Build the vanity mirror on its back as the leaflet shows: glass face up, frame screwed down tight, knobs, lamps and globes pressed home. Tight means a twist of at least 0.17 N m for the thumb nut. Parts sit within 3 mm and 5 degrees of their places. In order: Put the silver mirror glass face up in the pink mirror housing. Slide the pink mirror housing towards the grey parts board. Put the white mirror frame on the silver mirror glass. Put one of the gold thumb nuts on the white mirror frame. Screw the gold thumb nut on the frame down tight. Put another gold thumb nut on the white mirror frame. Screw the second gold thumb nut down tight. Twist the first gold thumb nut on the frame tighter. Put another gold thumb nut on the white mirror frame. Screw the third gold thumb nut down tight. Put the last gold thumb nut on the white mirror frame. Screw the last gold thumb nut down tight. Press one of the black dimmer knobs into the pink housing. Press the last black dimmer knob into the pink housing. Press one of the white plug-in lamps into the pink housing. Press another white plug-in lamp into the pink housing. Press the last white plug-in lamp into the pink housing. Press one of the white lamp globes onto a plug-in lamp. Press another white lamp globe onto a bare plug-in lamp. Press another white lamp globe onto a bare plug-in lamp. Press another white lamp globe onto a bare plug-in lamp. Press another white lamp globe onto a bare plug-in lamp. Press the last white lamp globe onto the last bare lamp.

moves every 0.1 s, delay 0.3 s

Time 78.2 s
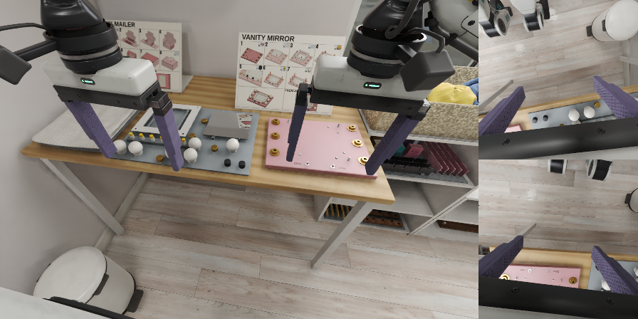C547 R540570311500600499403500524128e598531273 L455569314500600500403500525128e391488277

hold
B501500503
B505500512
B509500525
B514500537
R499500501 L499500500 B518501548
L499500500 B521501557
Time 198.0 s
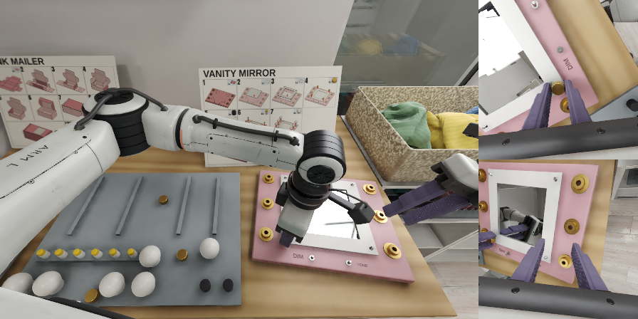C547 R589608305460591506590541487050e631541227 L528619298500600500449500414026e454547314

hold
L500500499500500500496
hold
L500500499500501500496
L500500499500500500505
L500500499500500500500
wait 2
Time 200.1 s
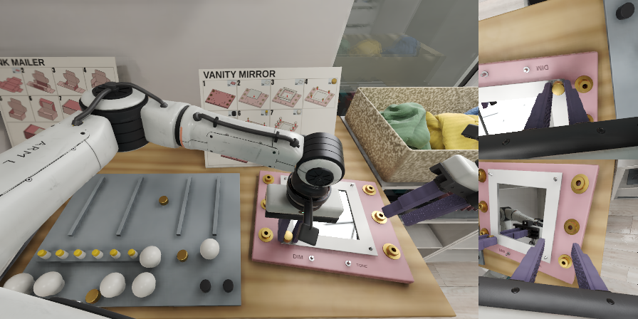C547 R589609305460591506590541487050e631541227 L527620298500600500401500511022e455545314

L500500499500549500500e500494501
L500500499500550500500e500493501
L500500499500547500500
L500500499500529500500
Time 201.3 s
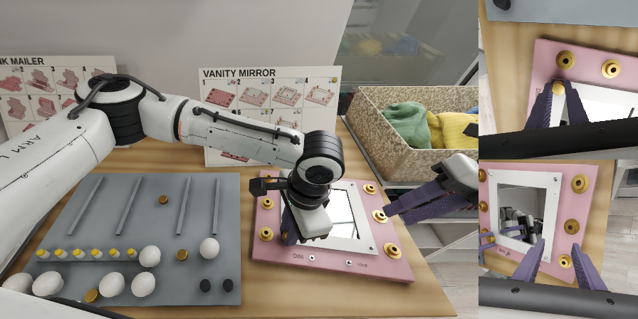C547 R589608305460591506590541487050e631541227 L527619299500600500492500600022e455542314

L500500499500546500500e501496500
L499500499500528500500
L499500499500510500500
hold
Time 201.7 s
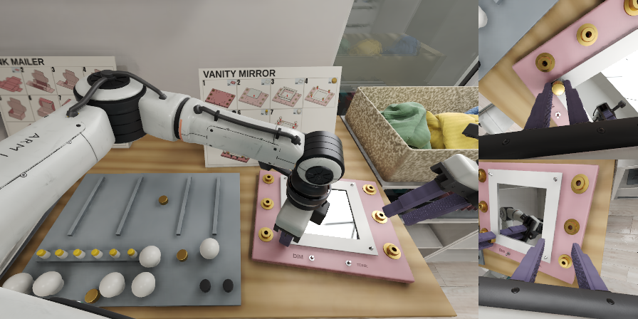C547 R589609305460591506590541487050e631541227 L527620299500600500568500573022e455541314

hold
L499500499500520500500
L500500500500542500500
L500500500500549500500
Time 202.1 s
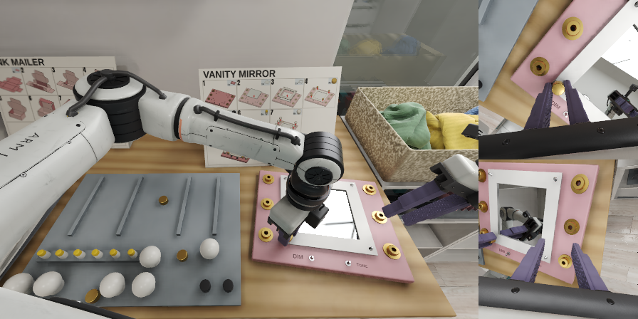C547 R589609305460591506590541487050e631541227 L527620299500600500575500567022e455541314

L500500500500549500500e501496500
L500500500500550500500
L500500500500546500500
L500500500500528500500
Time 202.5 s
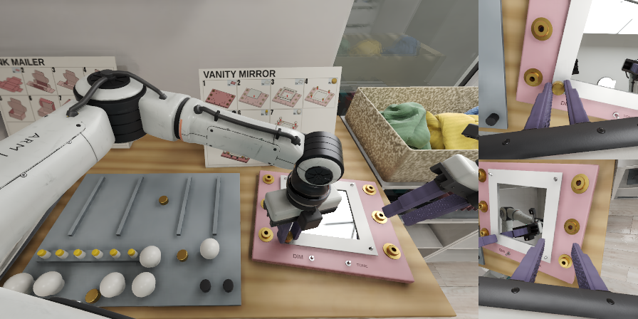C547 R589609305460591506590541487050e631541227 L528620299500600500600500504022e455540314

L500500500500510500500
hold
hold
L500500500500521500500
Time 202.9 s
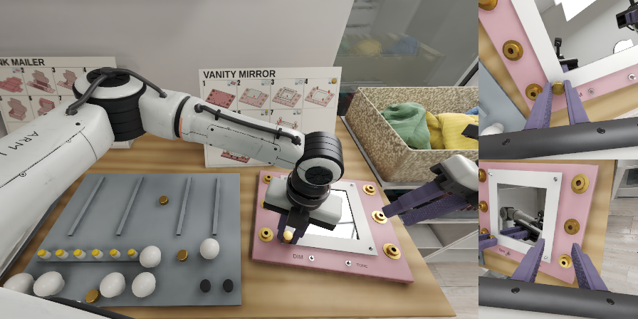C547 R589609305460591506590541487050e631541227 L528620299500600500592500460022e455540314

L500500500500542500500
L500500500500549500500e501496500
L500500500500549500500e501495500
L500500500500550500500e501497500
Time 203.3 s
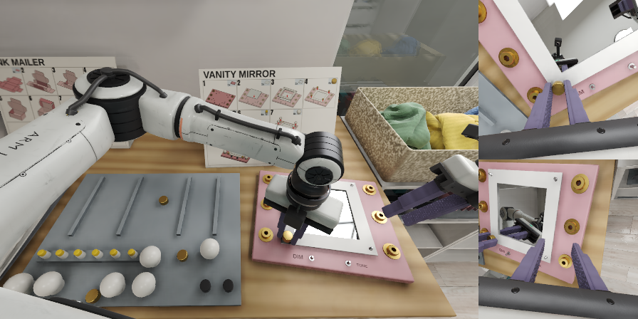C547 R589609305460591506590541487050e631541227 L528620299500600500580500441022e455540314

L500500500500546500500
L500500500500528500500
L500500500500510500500
hold
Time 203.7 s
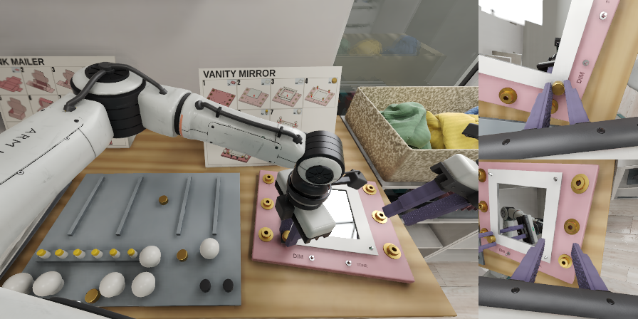C547 R589608305460591506590541487050e631541227 L529619299500600500518500402022e456538314

hold
L500500500500500500506
L499500500500500500514
L499500500500500500512
hold
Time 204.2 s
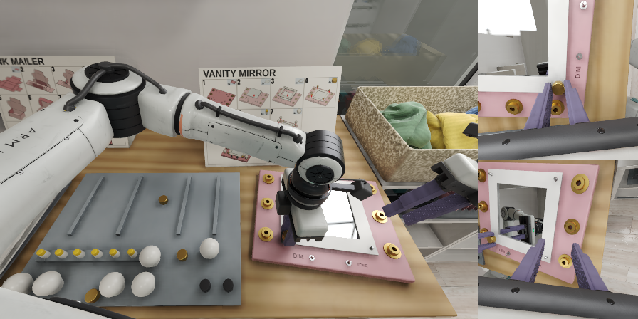C547 R589608305460591506590541487050e631541227 L529619298500600500501500400022e456538314

hold
L500500500500496500500
L500500500500477500500
L500500500500457500500
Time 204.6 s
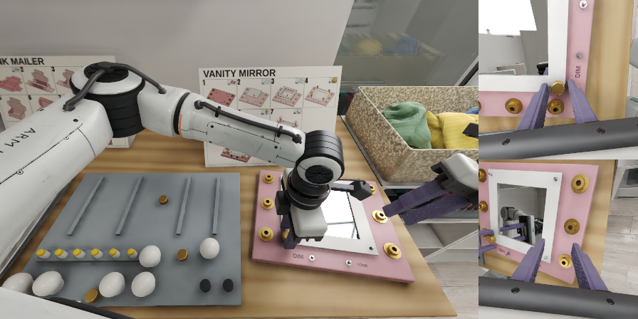C547 R589608305460591506590541487050e631541227 L528620298500600500501500400036e455538314

L500500500500448500500e500500500
L500500500500447500500e500499500
L500500500500447500500e500500500
L500500500500447500500
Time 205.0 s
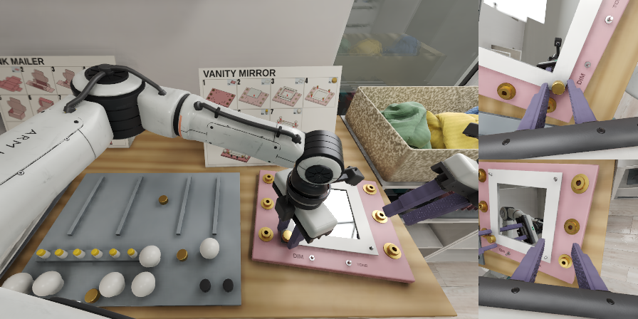C547 R589608305460591506590541487050e631541227 L528620299500600500553500416034e455539314

L500500500500447500500
L500500500500447500500
L500500500500447501500e500500500
L500500500500447501500e501499500
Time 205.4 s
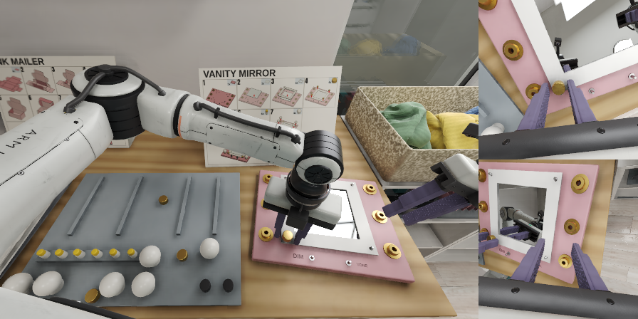C547 R589608305460591506590541487050e631541227 L528620299500600500598500481034e455540314

Re500498500 L500500500500446500500e501501500
L500500500500446500500
L500500500500447500500
L501500499500447500500
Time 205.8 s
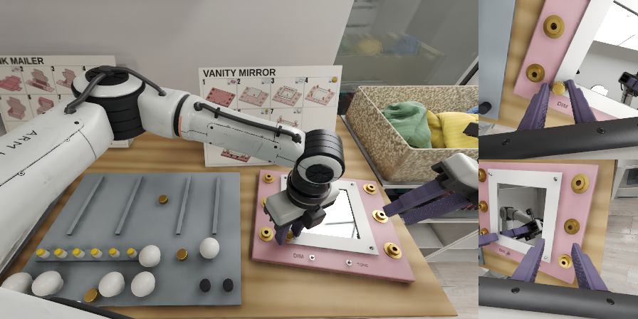C547 R589608305460591506590541487050e631541227 L527619299499600500581500559034e455540314

L500500500500447500500e500501500
L500500500500447500500
L500500500500447500500
L500500500500447500500
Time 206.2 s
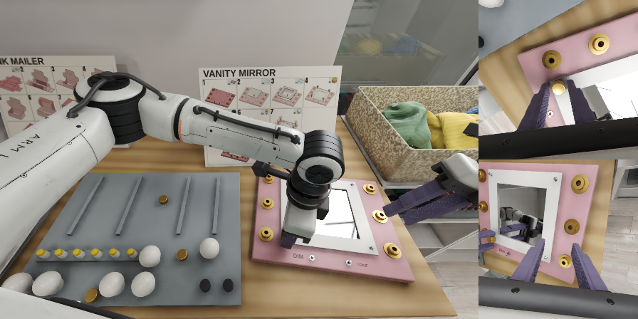C547 R589608305460591506590541487050e631540227 L527619299500600500513500599034e455541314

L500500500500447500500e501502499
Re500499500 L500500500500447500500e499501500
L500501500500447500500e500503500
L500501500499446500500e499505500
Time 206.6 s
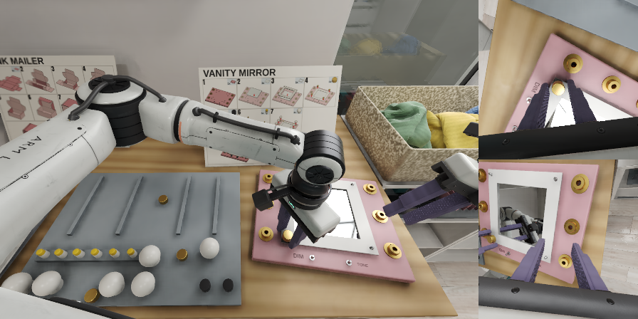C547 R589608305460591506590541487050e631541227 L527619298500600500445500583034e455543314

L500499500500446500500e500504499
L500500500500447500500e500504499
L500500500500447500500e499504500
L500500500500447500500e499505500
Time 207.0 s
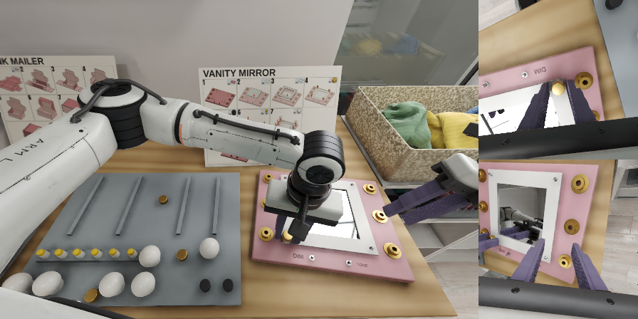C547 R589609305460591506590541487050e631541227 L527620298500600500400500506034e455545314

L500499500500447500500e498505500
L500500500500451500500e499504499
L500501500500469500500
hold
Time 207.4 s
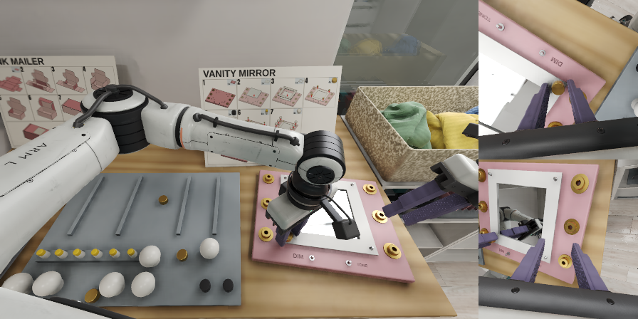C547 R589608305460591506590541487050e631540228 L528619298500600500427500431034e454547314

hold
hold
L500499501500500500497
hold
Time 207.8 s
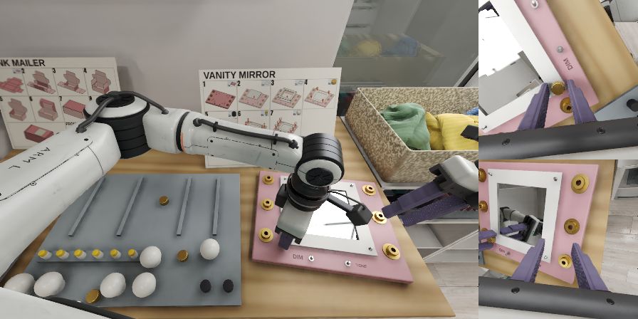C547 R589609305460591506590541487050e631541228 L528621298500600500449500414034e454548313

L500500500
L500500500500500500497
hold
L500500500500500500497
hold
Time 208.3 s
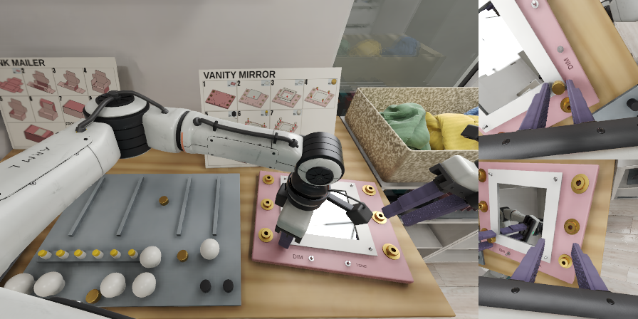C547 R589609305460591506590541487050e631541228 L528620298500600500449500414031e454548313

L500500499500500500497
hold
L500500500500500500497
hold
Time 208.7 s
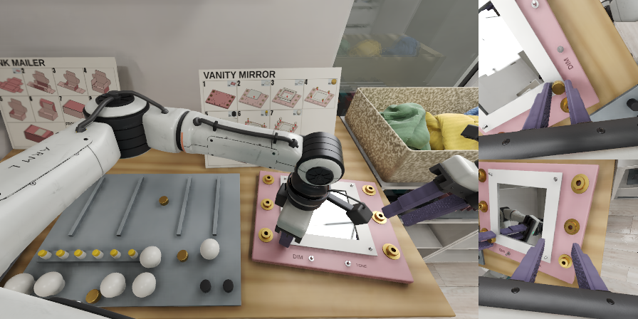C547 R589609305460591506590541487050e631541228 L528620298500600500449500414023e454548313

L500500500500500500497
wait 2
L500500500500523500497
L500500500500546500500
L500500500500553500500
L500501500500553500500e501493501
L500501499500553500500e501492501
